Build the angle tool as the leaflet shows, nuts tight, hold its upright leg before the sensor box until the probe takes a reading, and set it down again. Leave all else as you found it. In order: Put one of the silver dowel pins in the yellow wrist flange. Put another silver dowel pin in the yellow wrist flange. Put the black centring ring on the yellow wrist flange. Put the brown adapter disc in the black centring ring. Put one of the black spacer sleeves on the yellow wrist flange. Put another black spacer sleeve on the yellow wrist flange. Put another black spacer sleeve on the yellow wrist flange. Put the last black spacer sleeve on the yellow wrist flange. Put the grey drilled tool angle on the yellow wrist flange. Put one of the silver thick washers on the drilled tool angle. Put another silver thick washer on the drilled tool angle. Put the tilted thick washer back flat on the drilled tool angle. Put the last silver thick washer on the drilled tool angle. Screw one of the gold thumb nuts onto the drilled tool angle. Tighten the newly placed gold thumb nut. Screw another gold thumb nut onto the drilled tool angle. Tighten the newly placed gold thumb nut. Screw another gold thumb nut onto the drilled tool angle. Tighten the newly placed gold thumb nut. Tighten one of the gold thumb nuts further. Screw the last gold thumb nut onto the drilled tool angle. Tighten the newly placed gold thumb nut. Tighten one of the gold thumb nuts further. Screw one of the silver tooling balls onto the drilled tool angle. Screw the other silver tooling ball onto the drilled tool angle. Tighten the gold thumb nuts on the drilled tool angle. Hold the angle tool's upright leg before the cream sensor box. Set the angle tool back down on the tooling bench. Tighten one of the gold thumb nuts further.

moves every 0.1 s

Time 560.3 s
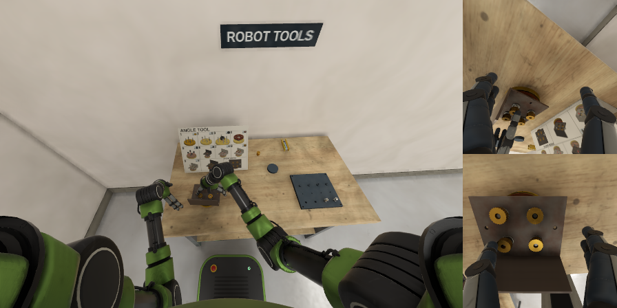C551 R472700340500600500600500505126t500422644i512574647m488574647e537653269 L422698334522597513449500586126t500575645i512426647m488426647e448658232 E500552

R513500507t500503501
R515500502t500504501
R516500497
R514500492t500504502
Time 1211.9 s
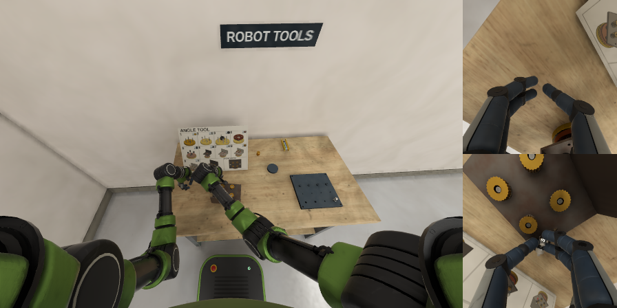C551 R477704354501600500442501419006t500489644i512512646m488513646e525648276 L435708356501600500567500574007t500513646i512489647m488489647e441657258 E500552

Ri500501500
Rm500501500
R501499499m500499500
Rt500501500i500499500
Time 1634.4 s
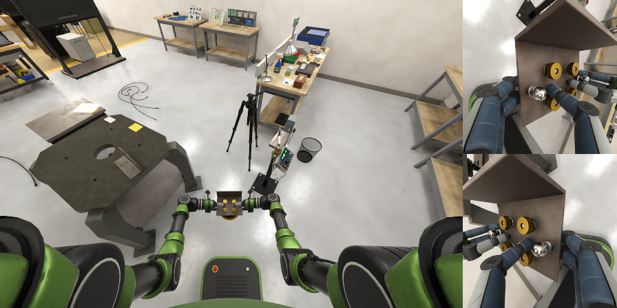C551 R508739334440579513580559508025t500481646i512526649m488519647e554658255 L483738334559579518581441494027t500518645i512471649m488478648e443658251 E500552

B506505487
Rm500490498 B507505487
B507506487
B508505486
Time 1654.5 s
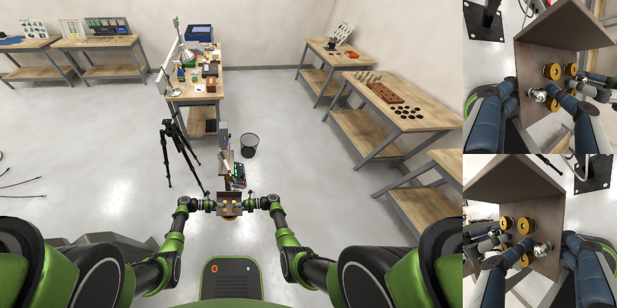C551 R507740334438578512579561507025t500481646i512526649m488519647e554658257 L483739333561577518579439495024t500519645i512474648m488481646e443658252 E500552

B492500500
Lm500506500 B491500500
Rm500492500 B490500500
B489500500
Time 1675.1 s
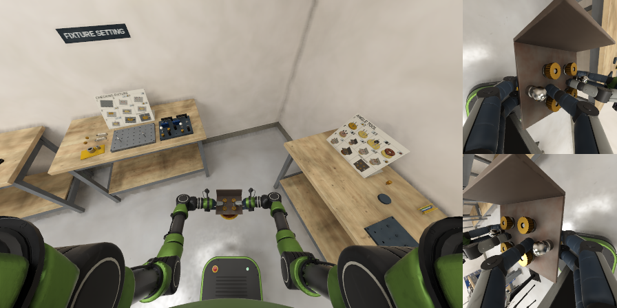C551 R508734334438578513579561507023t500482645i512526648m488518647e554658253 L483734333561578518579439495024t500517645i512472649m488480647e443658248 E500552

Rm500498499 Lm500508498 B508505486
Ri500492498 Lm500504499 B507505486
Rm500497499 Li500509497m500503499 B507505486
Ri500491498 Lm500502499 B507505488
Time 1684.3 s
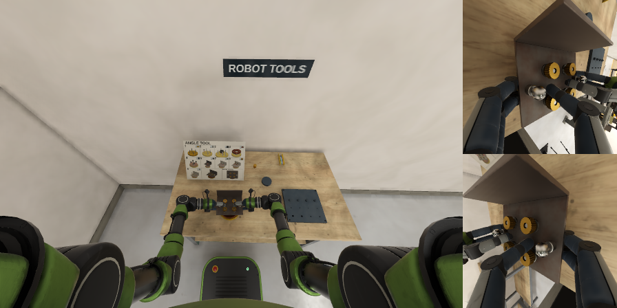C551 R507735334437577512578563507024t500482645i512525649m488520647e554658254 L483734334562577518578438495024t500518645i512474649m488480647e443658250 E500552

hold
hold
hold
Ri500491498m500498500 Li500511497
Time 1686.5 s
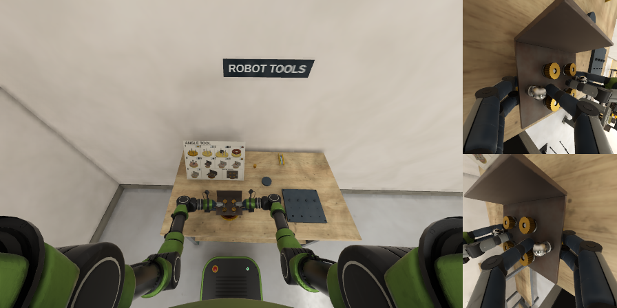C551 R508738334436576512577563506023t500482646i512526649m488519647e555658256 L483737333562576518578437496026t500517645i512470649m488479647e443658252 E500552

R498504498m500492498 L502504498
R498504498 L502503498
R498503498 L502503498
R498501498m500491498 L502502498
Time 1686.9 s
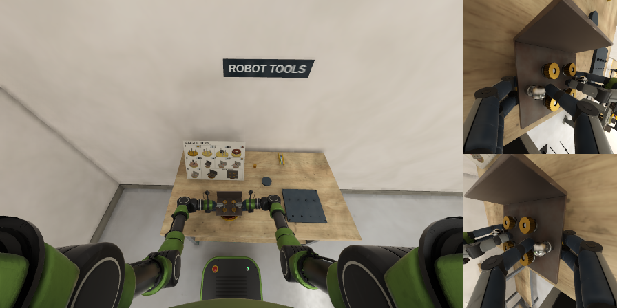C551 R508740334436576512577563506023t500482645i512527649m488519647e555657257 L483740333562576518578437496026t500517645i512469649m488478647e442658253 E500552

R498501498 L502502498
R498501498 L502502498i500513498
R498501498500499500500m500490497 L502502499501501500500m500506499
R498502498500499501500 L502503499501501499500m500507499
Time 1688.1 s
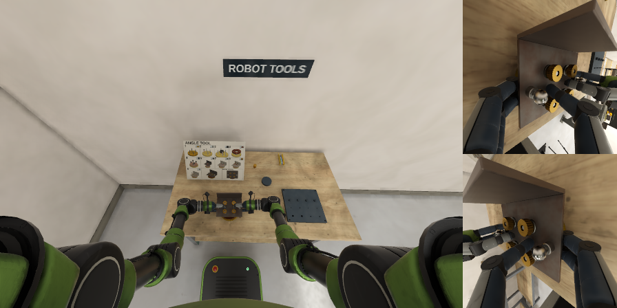C551 R507743334433573511574567506021t500482645i512522648m488519647e555656264 L483743334566573517575434496022t500518645i512477648m488481647e441657259 E500552

R499502499495499501500m500497499 L502503498495501499500
R498503499495499501500i500494499 L502504498495501499500m500505499
R498503499494499501500i500496500 L502505498495501499500
R499503498495499501500i500497500m500499500 L502505498494501498500
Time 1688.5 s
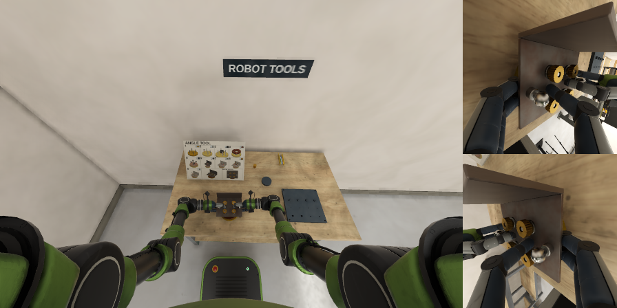C551 R507743334432573507573568504019t500482645i512519647m488517646e555655269 L483743334567573513574433498019t500518645i512480647m488483646e441656264 E500552

R499504498494499501500 L502506498494501498500i500503499m500503500
R499505498494499502500i500497499 L502507497494501498500m500501500
R500506498494499502500 L502507497494501499500i500501500m500500501
R500507498495499501500 L502508497494500499500m500499500
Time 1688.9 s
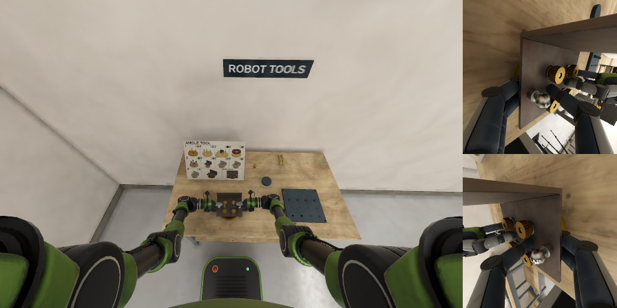C551 R507744335430571503571570501017t500482645i512517646m488517646e556653276 L483744335570571508572430501018t500519645i512483646m488484646e440655270 E500552

R500507498495500501500i500500501 L501508497494500500500
R499508498495500500500i500501500m500501500 L501509497495500500500m500498500
Rm500502501 L502509497495500501500
R498508498496500499500i500502501 L502509498m500497501
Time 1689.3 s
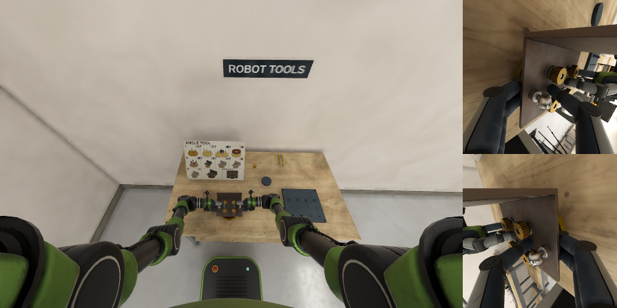C551 R507744336428570499570572498018t500480645i512515646m488515646e556651283 L483744336571570505570429504018t500520645i512485646m488485646e439653275 E500552

Ri500503501 Li500497501
Rm500503501 Li500496501m500496502
Ri500505502m500504501 L503509497498500502500m500495502
Li500495502
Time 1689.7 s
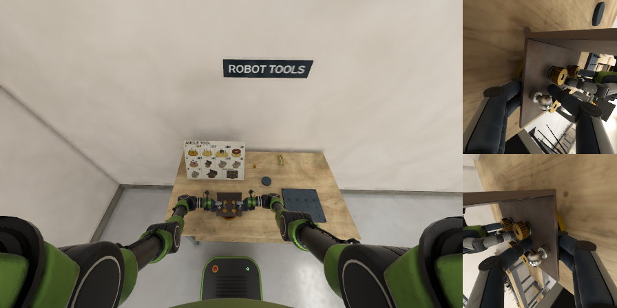C551 R507744336428569498569572497018t500479645i512514645m488515646e557649286 L483744336571570504570429505018t500521645i512486646m488485646e439653277 E500552

Ri500506502m500505502 Lm500494502
Ri500507502 Li500494502
Rt500493500i500518502m500517502 Lt500507500i500482501m500482501
Rt500487500i500528501m500527501 Lt500513500i500473500m500473500
Ri500532501m500530500 Li500469500m500469500
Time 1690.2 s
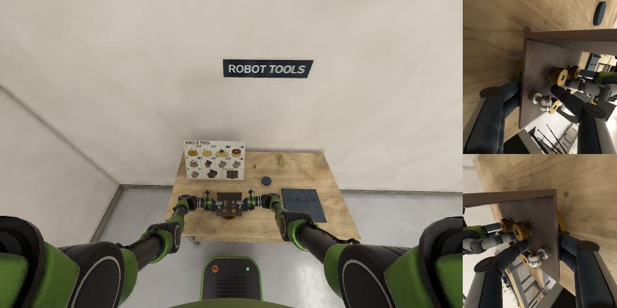C551 R507744336428570498570572496028t500471645i512516643m488516644e556649286 L483745336570571503571430505028t500529645i512484643m488484643e439653277 E500552

Rt500492500i500535502m500533501 L501508497i500466502m500466502
Ri500537503m500534502 Li500465502m500465502
Ri500538503m500535503 Li500464503m500464503
Ri500540502m500537502 Li500462503m500462503
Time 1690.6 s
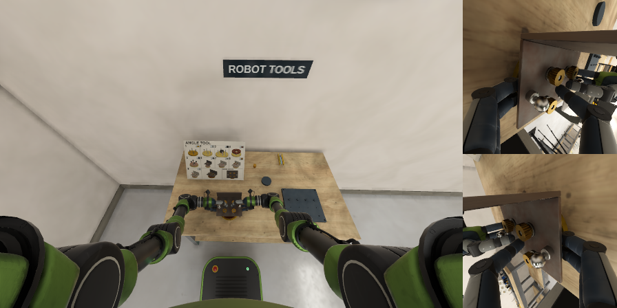C551 R506744337428570498570572497038t500466645i512520642m488521642e556649286 L484744337570571504571430505038t500534645i512478642m488478642e439653277 E500552

Ri500542502m500539502 Li500461503m500461503
Ri500544502m500541502 Li500460502m500459502
R501510495i500546501m500542502 Li500461502m500459502
Ri500548501m500544502 Li500473502m500458502
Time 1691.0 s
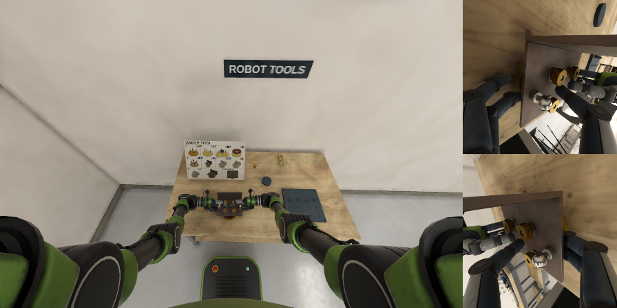C551 R507743338429570498570571497040t500466645i512523643m488524643e557650286 L483744337570572504571430505056t500534645i512446646m488475642e440653277 E500552

Ri500550500m500546501 Li500513501m500455502
Ri500551499m500547500 L503511495i500517501
R502512495m500547500 L502511495i500519500m500455502
R503512495i500551498 L501511495
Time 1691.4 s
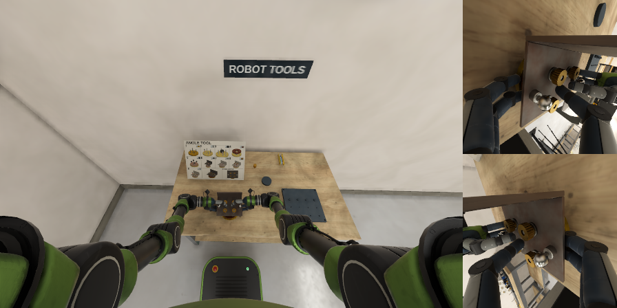C551 R507743338429570498570571497041t500466645i512524644m488525644e557650285 L483744338570572504571430505047t500534645i512463647m488476642e440653278 E500552

R504512495i500552497m500548499 L501511495m500454502
R506512495i500553497 L500511495
R508512495m500549498 L500509496m500462501
R510511495m500550498 L498504499i500501500m500495500
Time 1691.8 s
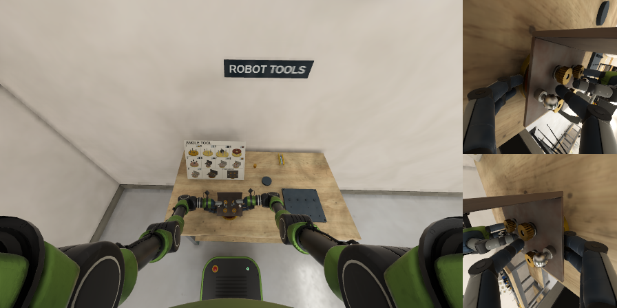C551 R508743338428570498570572497041t500466645i512523644m488524644e557650285 L483746336570572503571430506056t500534645i512466647m488455647e440653278 E500552

R512510495 L496503499m500497500
R514508495m500551498 L494501499m500499501
R513506493m500550497 L493498500m500500501
R510498496i500504500m500504500 L492494499m500502501
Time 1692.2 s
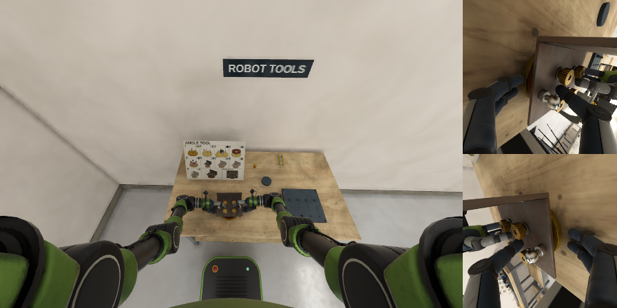C551 R510744336429570498570571496070t500465646i512552646m488553646e557651281 L480745334570572503571430506055t500534645i512467647m488457648e438653275 E500552

R511496495i500499501m500499500 L490492498m500504500
R513492494i500495501m500494501 L489489497m500508499
R514488495i500490501m500487501 L487488497m500508499
R517486496i500484500m500484500 L484487497m500506499
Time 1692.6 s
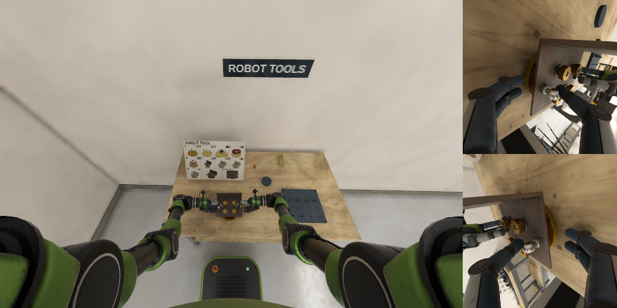C551 R514741334429570498570571496063t500466645i512546647m488545647e558653275 L476742334570572503571430506051t500534645i512467647m488464647e438655270 E500552

R519487497i500486500m500486500 L482488498
R520488498i500490499m500491499 L480488498
R521489499 L479486498m500501500
R520488499 L479486498
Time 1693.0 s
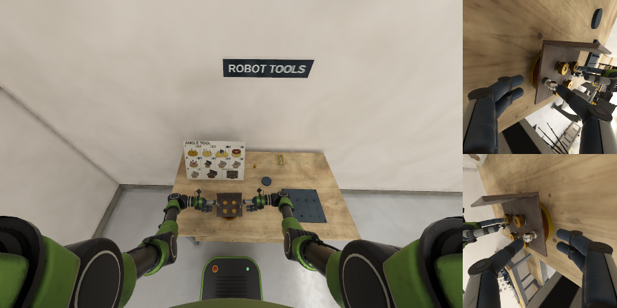C551 R520737334429570498570571496051t500466645i512534646m488534646e559655270 L470738334570572503571430506051t500535645i512467647m488466647e437655266 E500552

R519488498i500499500m500499500 L481486498
R516488497 L484488498
R512490497 L487489498
R508492498 L491492499
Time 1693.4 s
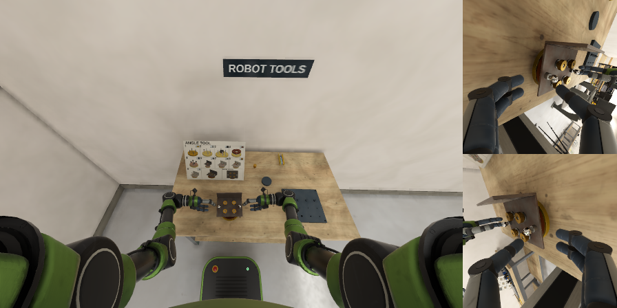C551 R525734334429570498570571496051t500466645i512533646m488533646e560655267 L465734333570572503571430506050t500534645i512467647m488467647e437656264 E500552

hold
R502498499
hold
L500500499
hold
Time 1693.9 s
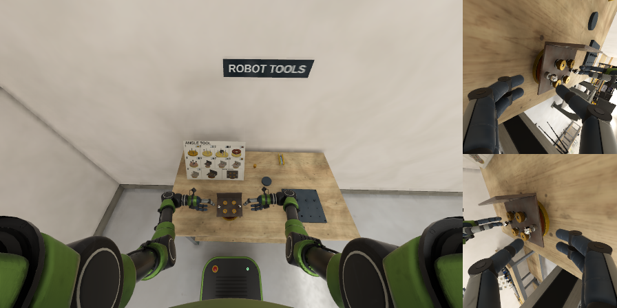C551 R526733334429570498570571496051t500466645i512533646m488533646e560655267 L464733333570572503571430506050t500534645i512467647m488467647e436656263 E500552

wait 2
R499496498500500498500t500508500i500492500m500492500 L500495500
R499492498499501496500t500503500i500498500m500498500 L500490502
R497486497499503492500t500510498i500493499m500493499 L498482505500501500500
R495482496498505488500t500505500i500495500m500495500 L497476508501501499500
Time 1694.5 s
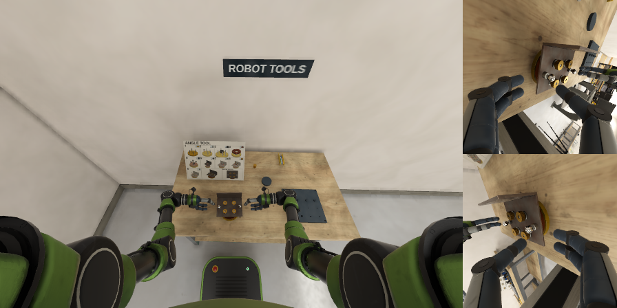C551 R526731334432573498573568495041t500471645i512529646m488529646e559656263 L464731334570572503572430506050t500534645i512467647m488467647e437656262 E500552

R490482495498507485500 L499474515501502499500
R487484494498508483500t500502501i500496501m500496501 L503475522
R483490493498508482500t500508498i500495499m500495499 L506476528501502500500
R482494493498508482500t500501500i500499500m500499500 L508478531
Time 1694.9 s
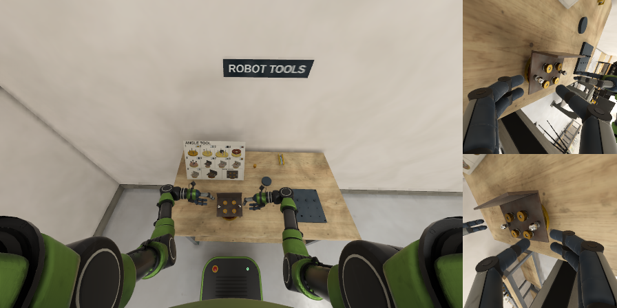C551 R523727333443582500582556488031t500476645i512524647m488524647e555658250 L464724339570571502571430505050t500534645i512467647m488467647e436656265 E500552

R481498493498508482500 L509481533501501500500
R481498493498508482500 L511486534501501499500
R480498492498508482500 L513491533
R480498493498508482500 L516497531501501499500
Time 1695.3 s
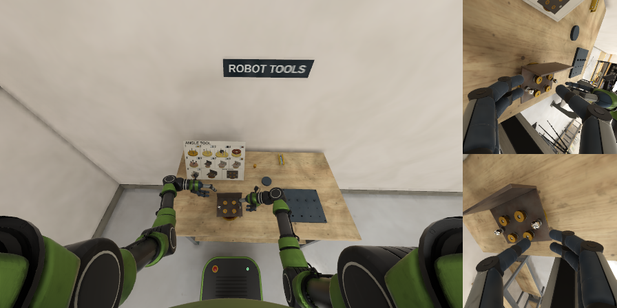C551 R517726330464593502591536479029t500477645i512523646m488523646e554659242 L468718351570571501571430503050t500534645i512467647m488467647e435653274 E500552

R480499494498508482500 L519503526501501500500
R480501494498508483500 L521507520
R479502495498508483500 L522511513
R479504496498508483500 L522513508
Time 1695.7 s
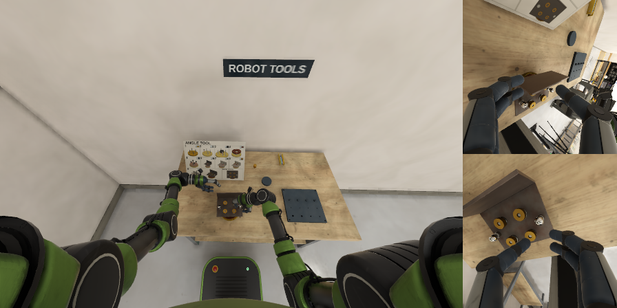C551 R511727328483599501594516470030t500476645i512523646m488523646e555659239 L474720358571571501571429502050t500534645i512467647m488467647e436649284 E500552

R480506498498507485500 L522514503
R482508499499506488500 L520513500
R485510499499504492500 L518512497
R488510498500502495500 L515511496
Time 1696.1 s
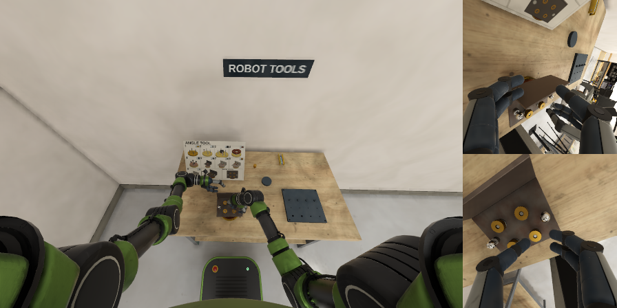C551 R506729328498600500593502463030t500476645i512523646m488523646e555659242 L480724359571571501571429502050t500534645i512467647m488467647e438647289 E500552

R491508498 L513510495
R494506498 L511508496
L508506497
L506504498
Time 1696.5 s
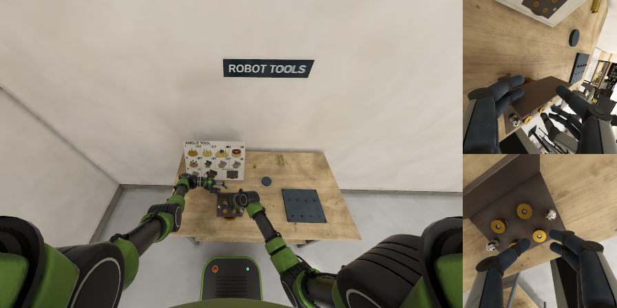C551 R503732328500600500593500463030t500476645i512523646m488523646e554659244 L484728358571571501571429502050t500534645i512467647m488467647e439645290 E500552

L504502498
hold
hold
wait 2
R499500499
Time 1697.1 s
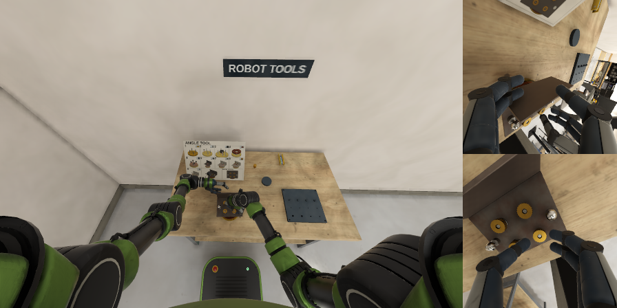C551 R503732328500600500593500463030t500476645i512523646m488523646e554659243 L485728358571571501571429502050t500534645i512467647m488467647e439645291 E500552

R498502500
R497505500
R497508500
R499511499 L501498498
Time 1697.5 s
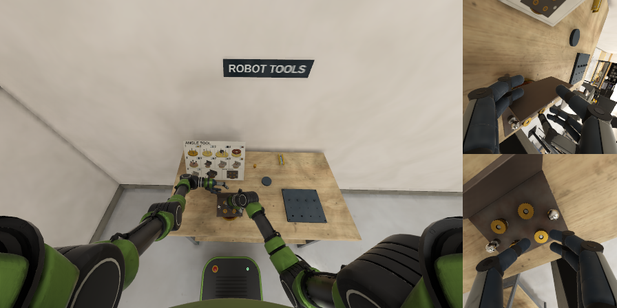C551 R502733328500600500593500463030t500476645i512523646m488523646e554659244 L485728358571571501571429502050t500534645i512467647m488467647e439645291 E500552

R500513498
R500513498500500500500 L501498497
R500513498 L501499497
R500510498
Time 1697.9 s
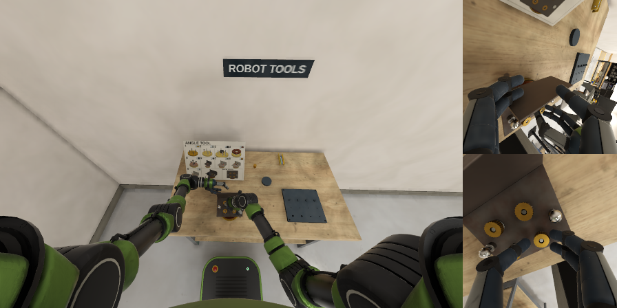C551 R502737328500600500593500463030t500476645i512523646m488523646e553659245 L485728358570571501571429502050t500534645i512467647m488467647e439646290 E500552

R500507499 L501499498
hold
hold
hold
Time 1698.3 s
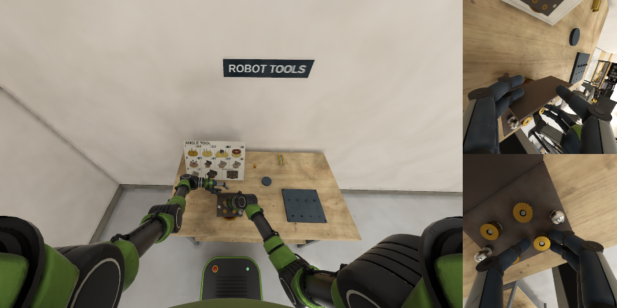C551 R502739328500600500593500463030t500476645i512523646m488523646e553659246 L485728358571571501571429502050t500534645i512467647m488467647e439646290 E500552

hold
hold
R501500499
R502500499
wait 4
Rt500508500i500492500m500492500
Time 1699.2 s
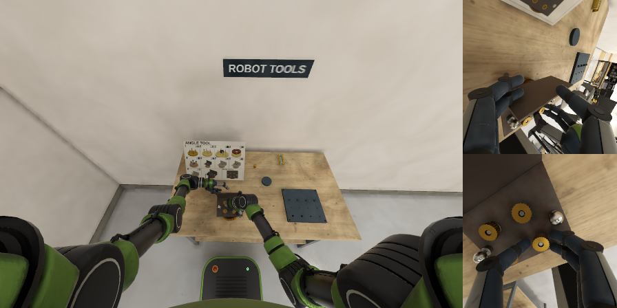C551 R503739328500600500593500463030t500476645i512523646m488523646e553659246 L485728358571571501571429502050t500534645i512467647m488467647e439646290 E500552

Rt500503500i500498500m500498500
Rt500512496i500491497m500491497
Rt500501500i500495500m500495500
Rt500499501i500500501m500497501
